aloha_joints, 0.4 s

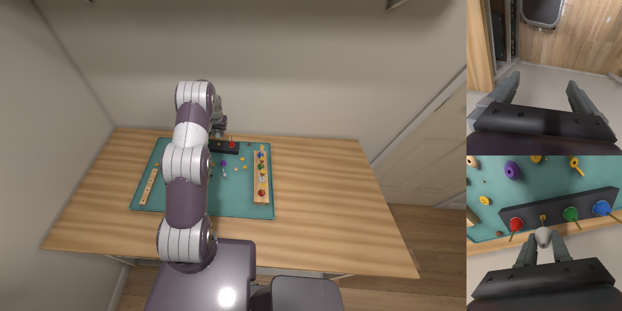R joints 89 49 10 77 -2 31 7, 66 -732 917, -2 -24 -97, 100 -8 0, 31. L joints -16 7 18 101 0 54 16, 404 88 1075, 0 0 -100, 0 100 0, 94. Torso joints 721. Base. Head -86 52. Camera -54 -78 1590, 4 -61 -79, -100 -7 0
[-0.281, 0.127, 0.313, 1.766, 0.001, 0.937, 0.281, 1.00, 1.551, 0.847, 0.175, 1.335, -0.043, 0.541, 0.130, 0.33, 0.721, 0.000, 0.000, 0.000, -1.499, 0.909]

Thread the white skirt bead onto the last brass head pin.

[-0.281, 0.127, 0.313, 1.766, 0.001, 0.937, 0.281, 1.00, 1.550, 0.866, 0.184, 1.328, -0.045, 0.519, 0.133, 0.30, 0.721, 0.000, 0.000, 0.000, -1.497, 0.909]
